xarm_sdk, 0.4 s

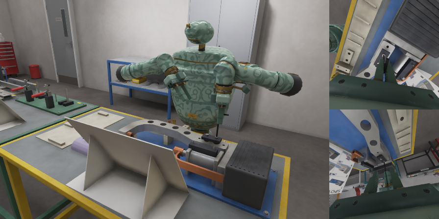R 428 76 251, 18 68 -71, -97 26 0, 32. L 482 254 199, 0 0 -100, 96 27 0, 5. Base. Camera 1276 456 545, -81 -47 -36, -51 86 2
right.set_servo_cartesian([428.1, 75.6, 250.8, 179.8, 44.7, -105.0])
right.set_gripper_position(244)
left.set_servo_cartesian([482.3, 253.5, 198.8, 180.0, -0.2, 105.8])
left.set_gripper_position(42)
base.move(0.0, 0.0, 0.0)

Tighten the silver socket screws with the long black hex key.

right.set_servo_cartesian([428.1, 75.5, 250.8, 179.9, 44.7, -105.0])
left.set_servo_cartesian([479.1, 247.3, 226.1, 180.8, 1.2, 108.0])
left.set_gripper_position(0)
base.move(0.2, 0.2, 0.0)
